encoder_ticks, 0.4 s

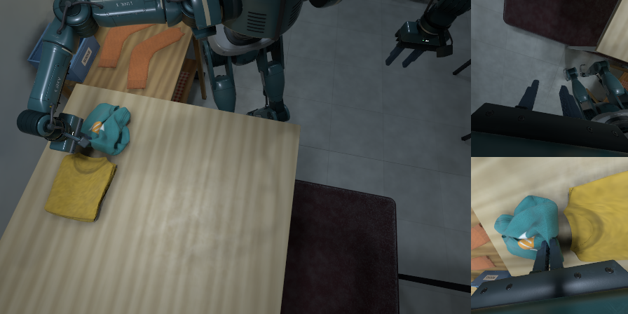R joints 59 101 -80 68 -77 86 -92, 207 -693 97, -18 12 -98, 83 -52 -21, 4. L joints 112 68 -89 113 -73 106 20, 382 308 288, 0 0 -100, -46 -89 0, 42. Torso joints 349. Base. Camera 688 -368 884, -30 15 -94, 36 93 4
2724,3201,1140,2824,1171,3028,996,4,3325,2819,1036,3339,1213,3255,2281,42,349,0,0,2048

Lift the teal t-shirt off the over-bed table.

2720,3182,1138,2797,1171,3023,989,0,3325,2819,1036,3339,1213,3255,2281,42,349,0,0,2048
